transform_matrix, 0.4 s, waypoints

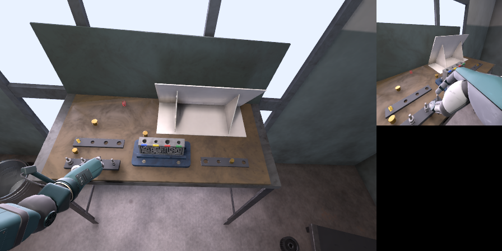R 522 -98 1008, 57 36 -74, 53 -85 0, 11, tips 15 28 124, 15 66 126, 6 44 74. Base. Camera 230 -362 1638, 59 -8 -80, -1 -100 9
matrix: 0.630 0.529 0.568 0.522 0.392 -0.849 0.355 -0.098 0.670 -0.001 -0.742 1.008; gripper: 0.011; thumb: 0.015 0.028 0.124; index: 0.015 0.066 0.126; middle: 0.006 0.044 0.074
base: 0.000 0.000 0.000

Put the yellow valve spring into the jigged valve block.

matrix: 0.632 0.526 0.568 0.559 0.386 -0.850 0.358 -0.074 0.671 -0.007 -0.741 1.015; index: 0.015 0.065 0.126; middle: 0.006 0.043 0.074
base: 0.000 0.000 0.001
